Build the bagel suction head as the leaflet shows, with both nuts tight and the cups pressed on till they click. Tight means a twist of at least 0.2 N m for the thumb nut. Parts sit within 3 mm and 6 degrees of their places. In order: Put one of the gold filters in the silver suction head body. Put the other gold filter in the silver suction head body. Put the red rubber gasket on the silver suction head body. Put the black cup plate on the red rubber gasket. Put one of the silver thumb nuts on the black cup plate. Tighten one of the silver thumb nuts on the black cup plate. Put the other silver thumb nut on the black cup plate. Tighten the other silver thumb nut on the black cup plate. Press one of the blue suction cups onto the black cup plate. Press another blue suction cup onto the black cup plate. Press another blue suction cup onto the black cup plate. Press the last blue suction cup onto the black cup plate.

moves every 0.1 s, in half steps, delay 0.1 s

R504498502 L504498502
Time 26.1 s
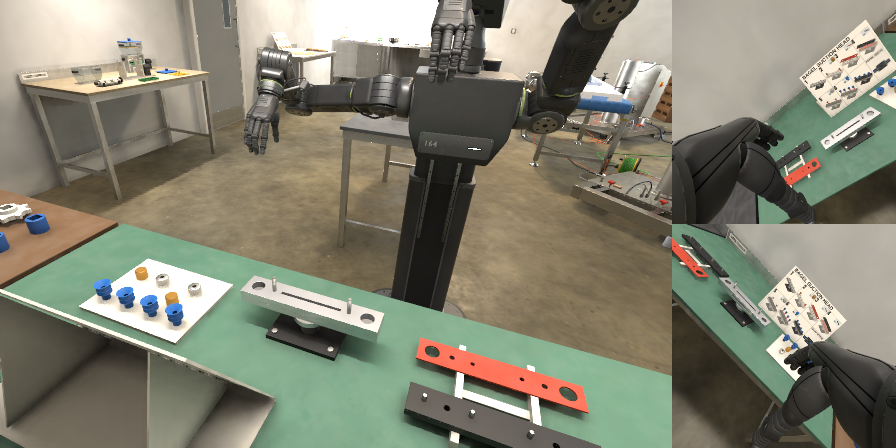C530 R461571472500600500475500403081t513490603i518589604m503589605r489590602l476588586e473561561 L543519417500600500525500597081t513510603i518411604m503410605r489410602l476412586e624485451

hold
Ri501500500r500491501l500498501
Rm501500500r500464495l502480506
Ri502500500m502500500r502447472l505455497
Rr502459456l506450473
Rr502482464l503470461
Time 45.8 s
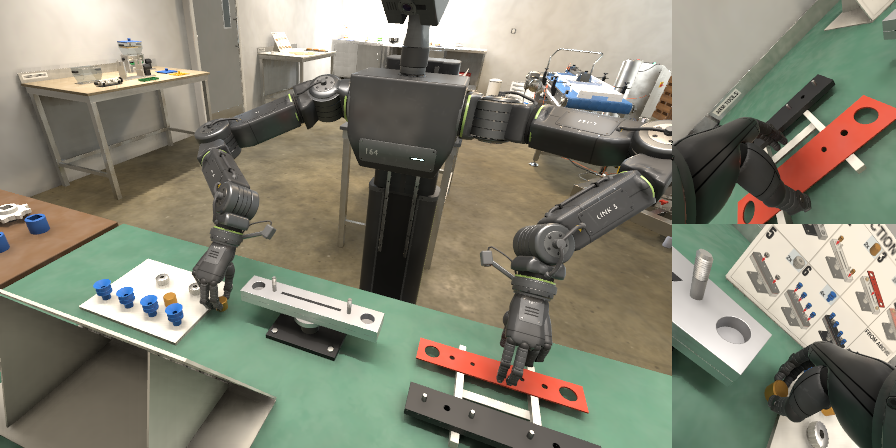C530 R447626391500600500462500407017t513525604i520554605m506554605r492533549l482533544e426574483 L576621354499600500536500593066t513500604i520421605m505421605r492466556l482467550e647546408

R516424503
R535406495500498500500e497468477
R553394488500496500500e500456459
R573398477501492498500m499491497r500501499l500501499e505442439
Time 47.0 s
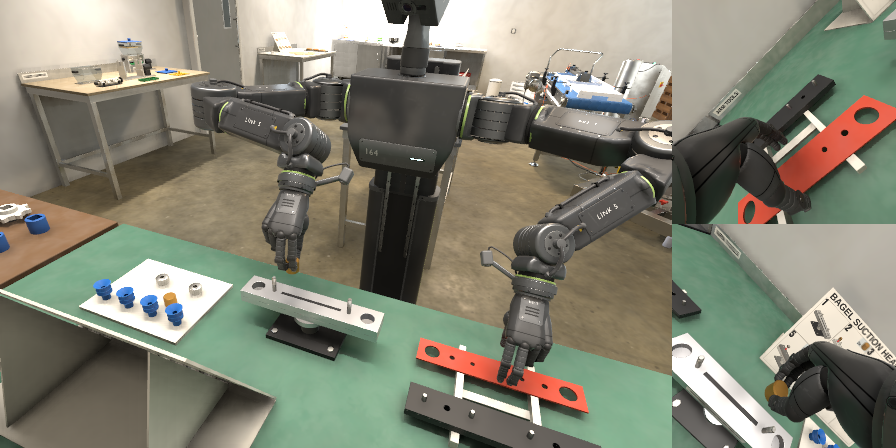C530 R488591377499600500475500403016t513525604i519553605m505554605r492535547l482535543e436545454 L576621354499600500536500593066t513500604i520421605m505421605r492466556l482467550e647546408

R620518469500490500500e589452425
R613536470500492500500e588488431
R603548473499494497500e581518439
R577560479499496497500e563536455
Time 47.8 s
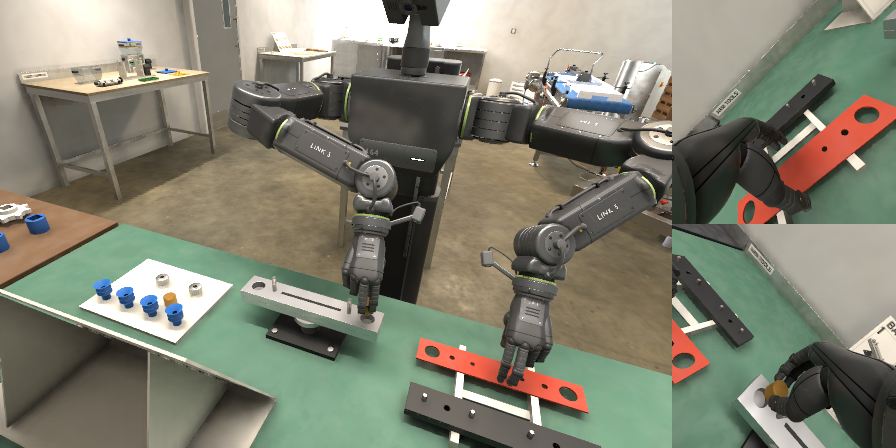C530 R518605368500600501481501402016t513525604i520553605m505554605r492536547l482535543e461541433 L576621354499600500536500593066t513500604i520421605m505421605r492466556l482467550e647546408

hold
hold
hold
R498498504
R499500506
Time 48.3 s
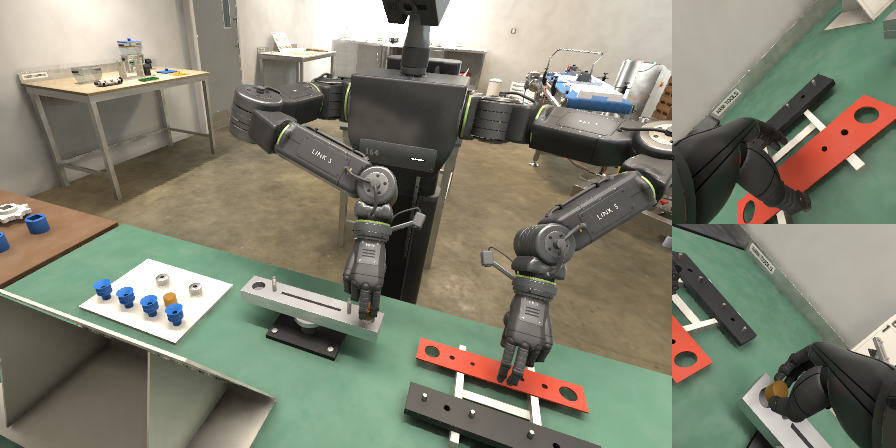C530 R519607368500600500481500402016t512524604i520553605m505554605r492536547l482535543e462543433 L576621354499600500536500593066t513500604i520421605m505421605r492466556l482467550e647546408

R501500509
R501504509
R501508507
R500512504
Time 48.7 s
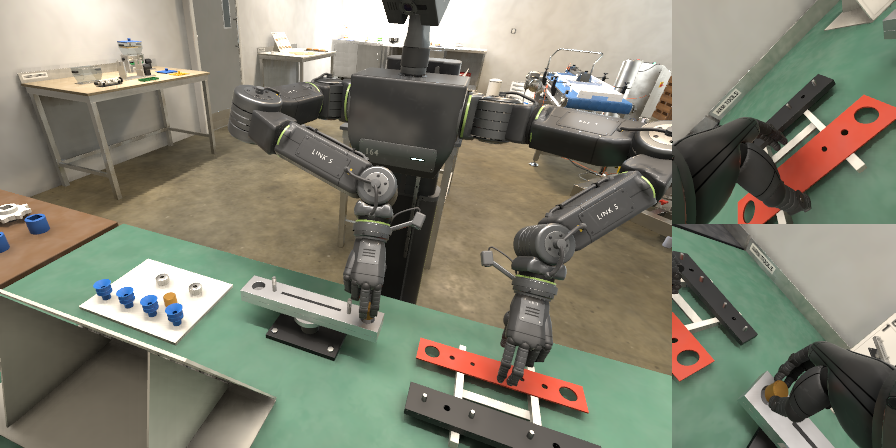C530 R519608369500600500481500402016t512524604i520553605m505554605r492536547l482535543e461544433 L576621354499600500536500593066t513500604i520421605m505421605r492466556l482467550e647546408

R501512503
R501512503
R500510504
R500510504
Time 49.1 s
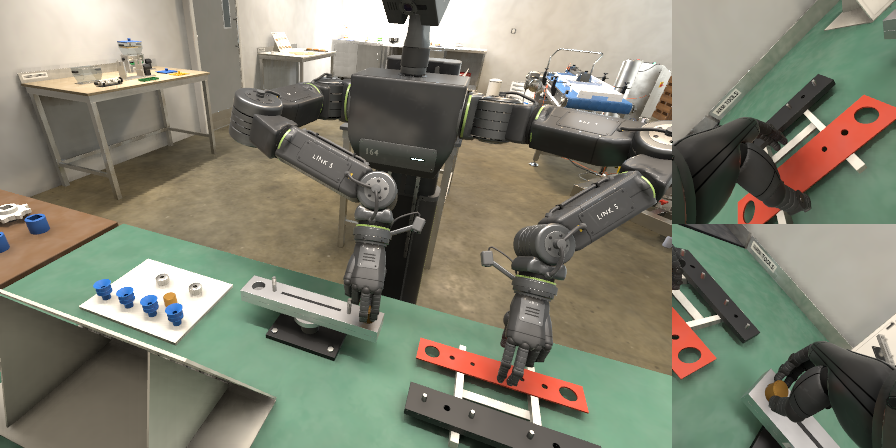C530 R519610369500600500481500402016t512525604i520553605m505554605r492536547l482535543e462545433 L576621354499600500536500593066t513500604i520421605m505421605r492466556l482467550e647546408

R500508504
R498506504
hold
hold
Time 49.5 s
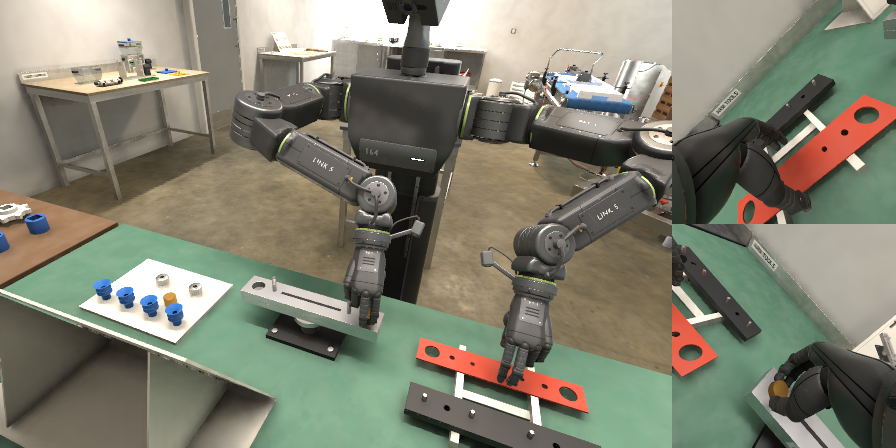C530 R519612369500600500481500402016t512525604i520553605m505554605r492536547l482535543e462546433 L576621354499600500536500593066t513500604i520421605m505421605r492466556l482467550e647546408

hold
Rt501509498i499496499m500495498
R500498504t500499500i500499500m500499500
R500496504i500501500m500501500
Rt500499500i500501500m500501500
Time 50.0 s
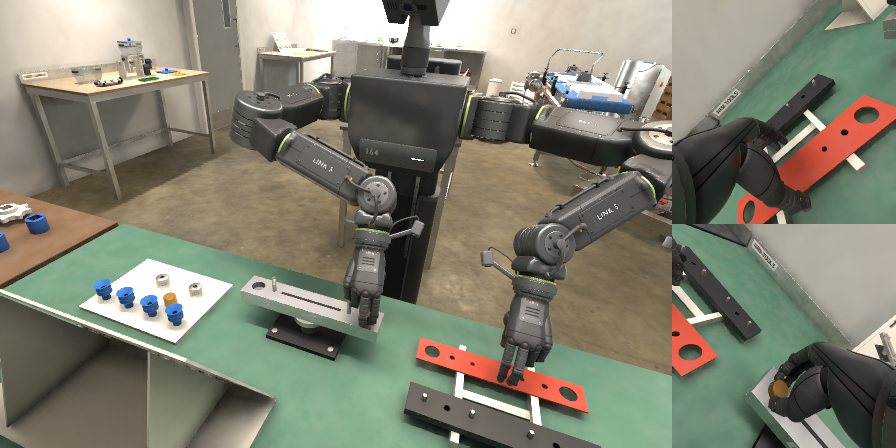C530 R519612369500600500481500402019t512523604i520554605m505555605r492536547l482535543e462546433 L576621354499600500536500593066t513500604i520421605m505421605r492466556l482467550e647546408

R501494503t500498500i500502500m500502500
R501490503t500497500i500502500m500502500
R498480504t500492500i500508500m500508500r500500502l500500502
R491468505t501493500i500508500r500499503l500499503e494478504
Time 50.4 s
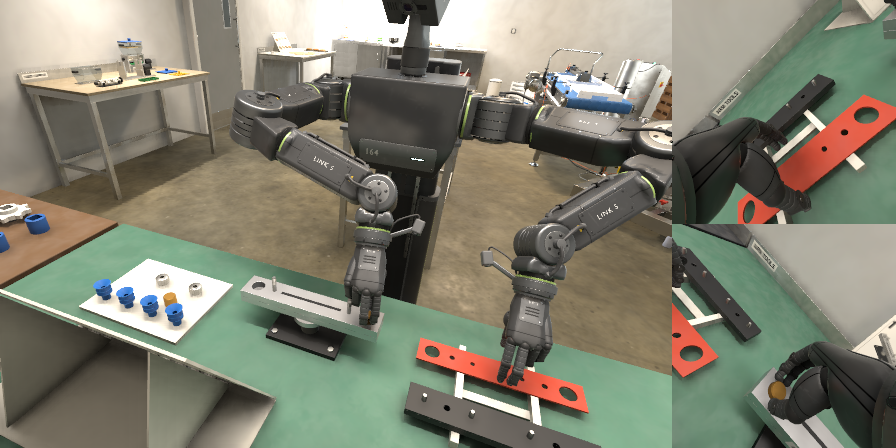C530 R519611369500600500481500402024t512521604i520557605m505558605r492536547l482535543e462546433 L576621354499600500536500593066t513500604i520421605m505421605r492466556l482467550e647546408

R473454508m501505500r500497504l500498505e479468513
R453444513r500499505l500499502
R424448520500496500500l500500501
R404460526500492500500r500501503l501500501
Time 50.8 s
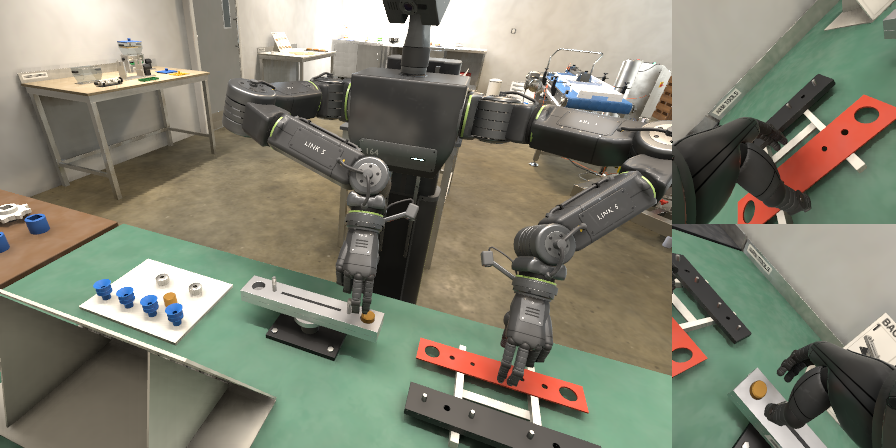C530 R514603370500600500481500402037t513515604i520564605m505565605r492534553l481533547e458541435 L576621354499600500536500593066t513500604i520421605m505421605r492466556l482467550e647546408

R387476530500488500500r500500502e414484569
R378488530500486500500l500500501e414490578
R375498531500482500500l500500501e418498584
R375508533500482500500l500500501e425506588
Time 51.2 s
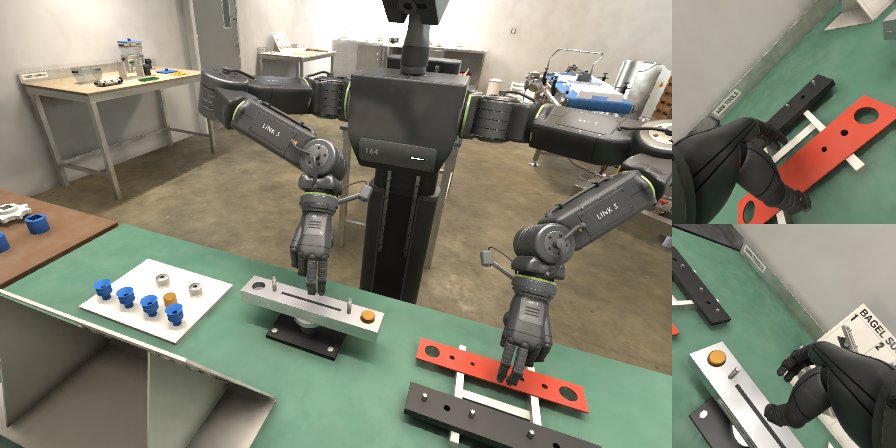C530 R491599376500600500490500400037t513515604i520564605m506565605r492534555l482533548e439538451 L576621354499600500536500593066t513500604i520421605m505421605r492466556l482467550e647546408

R375514531500480500500l500500501
R374518529500480500500l500500501
R375520531500480500500
R377522534500480500500
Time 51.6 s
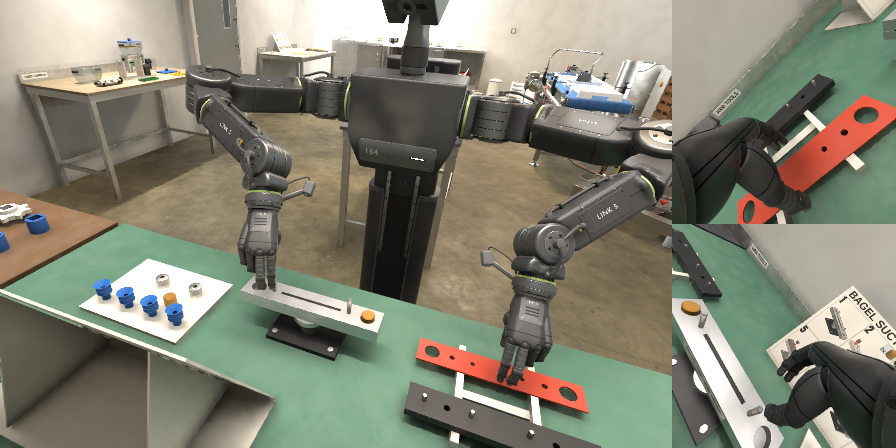C530 R472601380500600500502500400037t513515604i520564605m506565605r492534555l482533549e430539463 L576621354499600500536500593066t513500604i520421605m505421605r492466556l482467550e647546408

R378526535499480502500e467514571
R378530535499480502500e476512561
R379532533499482502500
R380534531500482500500
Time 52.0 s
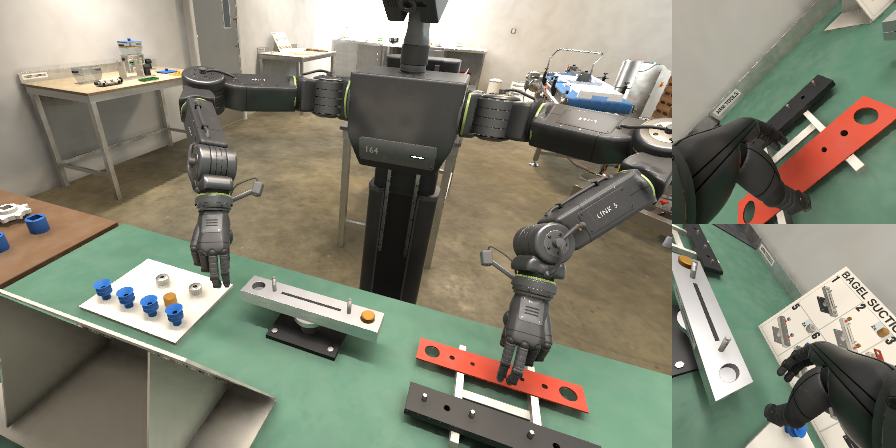C530 R450606386500600499514499401037t513515604i520564605m506565605r492534555l482533549e424542476 L576621354499600500536500593066t513500604i520421605m505421605r492466556l482467550e647546407

R384536531500486500500
R393538530500488500500
R413536526499492502500
R433532519
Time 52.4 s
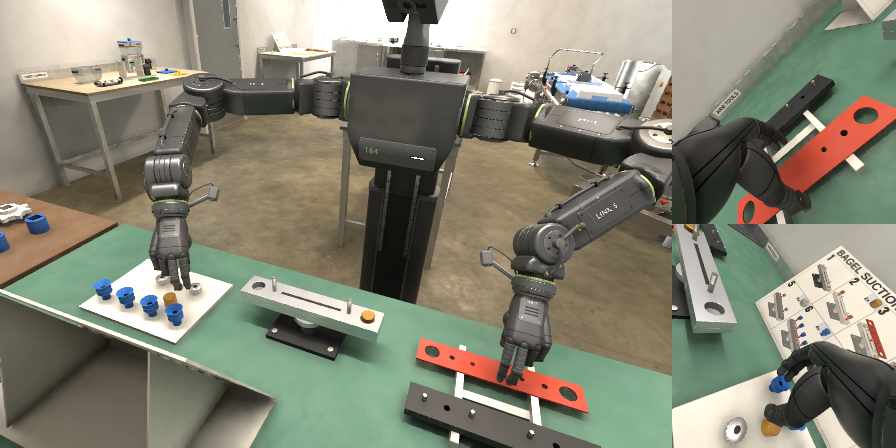C530 R429613391501600500522500403037t513515604i520564605m506565605r492534555l482533549e421547484 L576621354499600500536500593066t513500604i520421605m505421605r492466556l482467550e647546407

R458524512
R475518507
hold
hold
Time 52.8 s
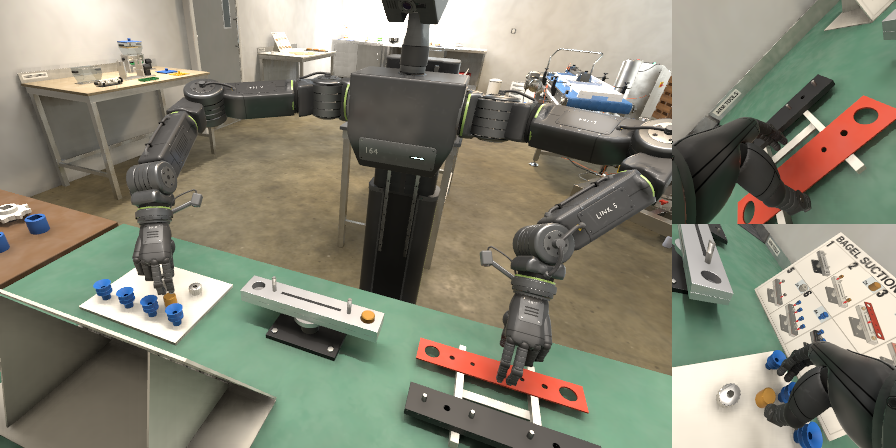C530 R421618393500600499524499403037t513515604i520564605m506565605r492534555l482533549e421551485 L576621354499600500536500593066t513500604i520421605m505421605r492466556l482467550e647546407

hold
hold
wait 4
R501510498
R500522496
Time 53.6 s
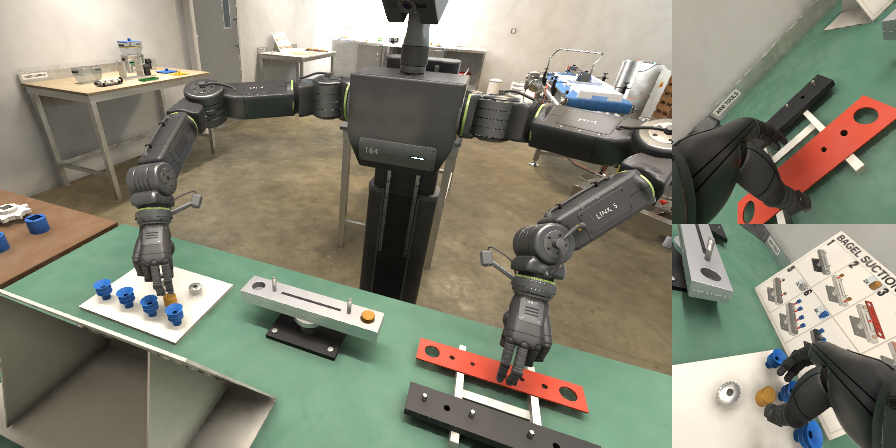C530 R421618393500600499524499403037t513515604i520564605m506565605r492534555l482533549e421551485 L576621354499600500536500593066t513500604i520421605m505421605r492466556l482467550e647546407

R500530496
R502532496
R501528498
R502524501e504506486
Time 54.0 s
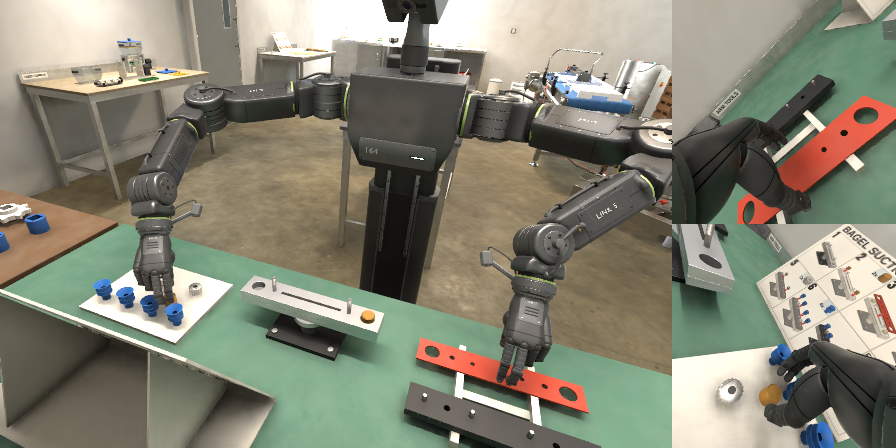C530 R421623391500600500524500403037t513515604i520564605m506565605r492534555l482533549e422553483 L576621354499600500536500593066t513500604i520421605m505421605r492466556l482467550e647546407

R501514503
hold
hold
R502498501
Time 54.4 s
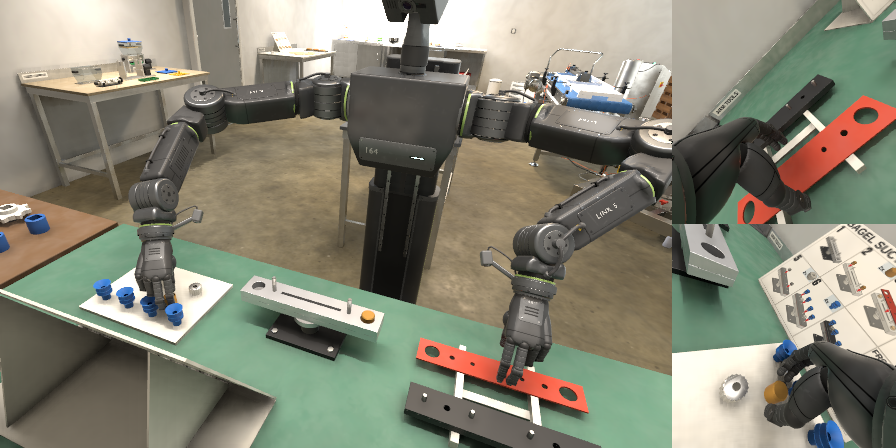C530 R421626391500600499524499403037t513515604i520564605m506565605r492534555l482533549e422554482 L576621354499600500536500593066t513500604i520421605m505421605r492466556l482467550e647546407

hold
Rt500502500i500497500m500497500
Rt500508500i500492500m500491500
Rt500511500i500489500m500488500
R501500503t500503500i500499500m500498499
Rt501509498i499496499m500496498r500500499l501500499
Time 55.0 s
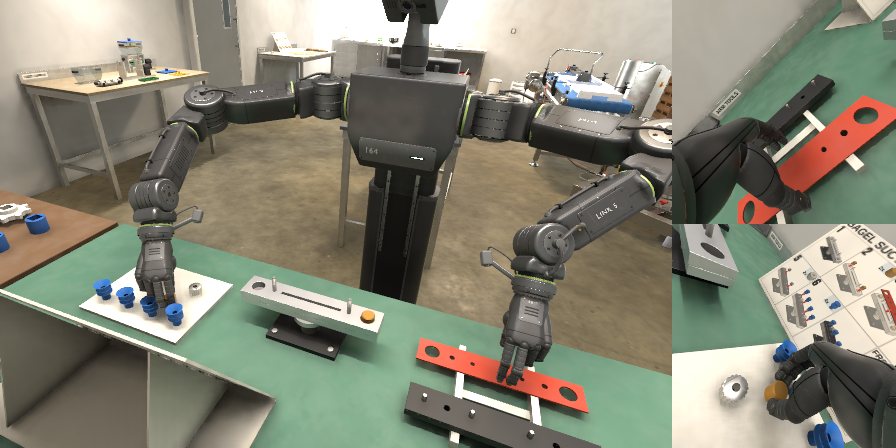C530 R421626391500600499524499403021t513522604i520555605m506556606r492534555l482533549e422554482 L576621354499600500536500593066t513500604i520421605m505421605r492466556l482467550e647546407

Rt501515496i499494498m499494497r500500497l501500498
R502498501t501509498i499495499m500495499
Rt500509498i499495499m500494498l500500498
Rt500510497r500500498l500500498
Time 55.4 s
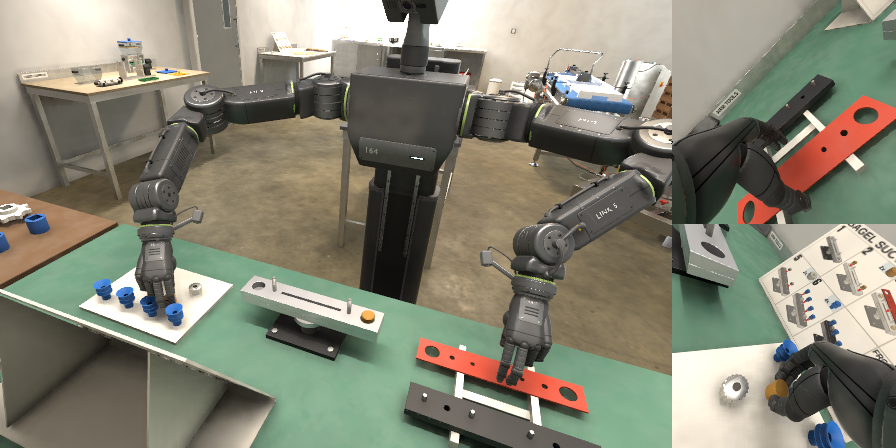C530 R421626391500600499524499403018t513525604i520555605m505556605r492534553l483533547e422554482 L576621354499600500536500593066t513500604i520421605m505421605r492466556l482467550e647546407

Rt500511497i500494499m500493498r500500498
Rr500500498l500500498
Rr500500498
hold
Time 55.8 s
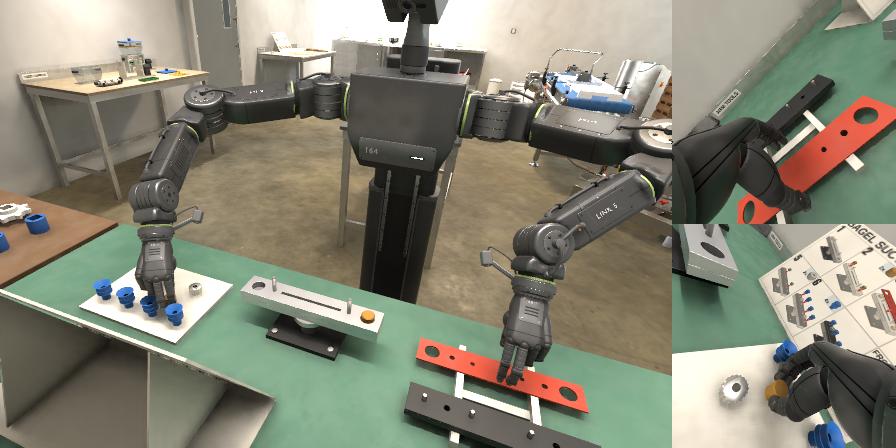C530 R421626391500600499524499403017t513525604i520554605m506555605r492534550l482533545e422554482 L576621354499600500536500593066t513500604i520421605m505421605r492466556l482467550e647546407

R501488503r500501498l500501499
R506476502
R522460501500504500500
R539448500500508500500
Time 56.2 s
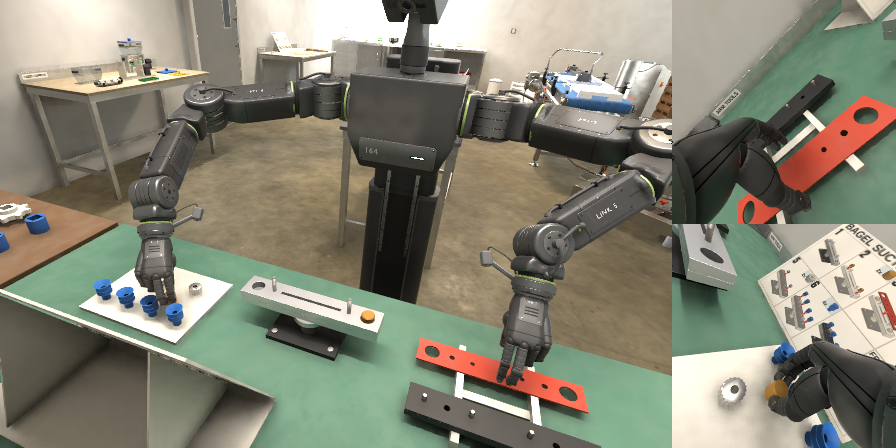C530 R422624391500600499523499403017t513525604i520554605m506555605r492535548l482534544e422553482 L576621354499600500536500593066t513500604i520421605m505421605r492466556l482467550e647546407

R563442496502520501500t501513496m499493497r499501499l500501499
R580442495503530499500t502515496i498493498m499492497
R590450497501536498500t502516495m499491497
R592456498501540498500t502517494i498492497m500490496
